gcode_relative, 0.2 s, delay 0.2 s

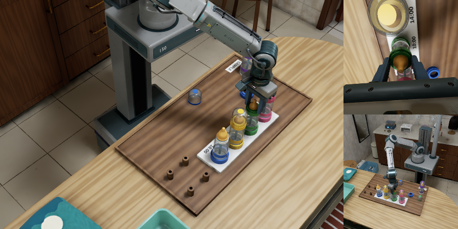R 608 -33 152, 0 0 -100, -100 -3 0, 44. Base. Camera 1181 -906 1260, -49 43 -76, 65 76 1

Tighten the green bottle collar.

G91 G1 X0.5 Y0.1 Z4.9 A0.0 B0.1 C3.3 S32.5
